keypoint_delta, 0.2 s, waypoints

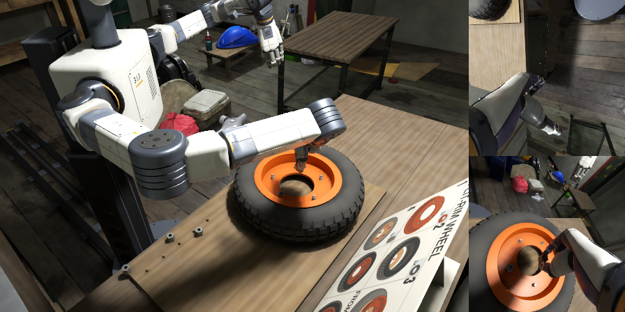R 132 553 656, -1 100 0, -1 0 100, 5, tips 16 32 124, 16 59 126, 6 45 63, -10 43 56, -22 42 51. L 96 474 1242, 14 68 72, -17 -70 70, 96, tips 15 12 123, 21 -105 124, 4 -106 125, -13 -107 121, -28 -104 103. Base. Camera 700, -4 62 79, 100 7 0

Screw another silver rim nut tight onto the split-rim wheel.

R545516518500501504502501495t502513496i502487495m500500500r500500500l501500500 L500500500500500500500500500t500500500i500500500m500501500r500500500l500500500 B500500500
